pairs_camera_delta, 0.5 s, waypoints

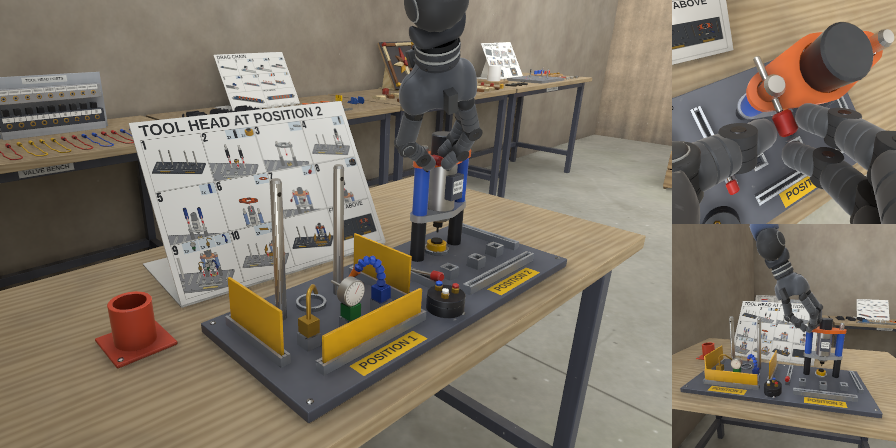R 164 -108 833, 15 63 76, 94 -33 8, 8, tips 0 -17 176, 15 18 178, -15 9 175. Base. Camera 1213, 0 -93 -36

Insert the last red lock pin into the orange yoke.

position x=+10 y=+18 z=-51 rotation rx=-0.3 ry=-0.1 rz=+0.2 grip=+12 thumb thumb_x=+0 thumb_y=-5 thumb_z=+0 index index_x=+0 index_y=+3 index_z=+0 middle middle_x=+0 middle_y=+11 middle_z=+3 | base forward=+0 left=+0 turn_left=+0.0
